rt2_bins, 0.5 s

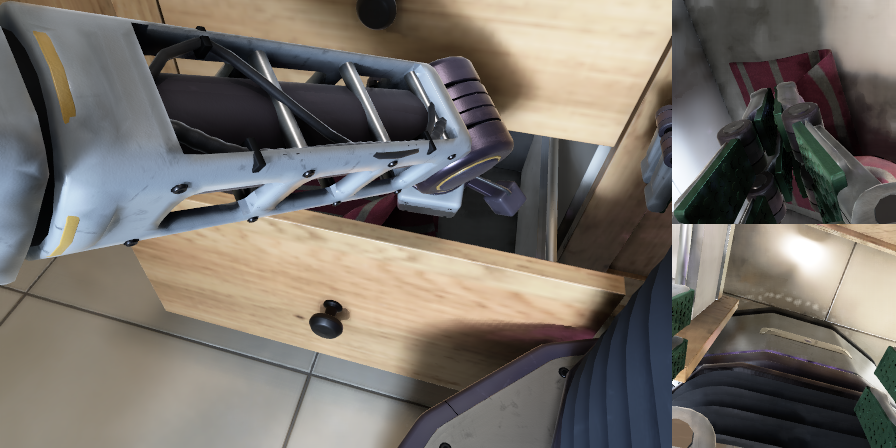R 347 53 346, 0 0 -100, 0 -100 0, 112. L 442 287 202, 55 6 -84, -83 -6 -55, 2. Camera 26 261 616, 62 21 -75, 29 -96 -2

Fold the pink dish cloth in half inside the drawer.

0 128 128 128 128 128 128 0 129 128 128 127 127 128 255
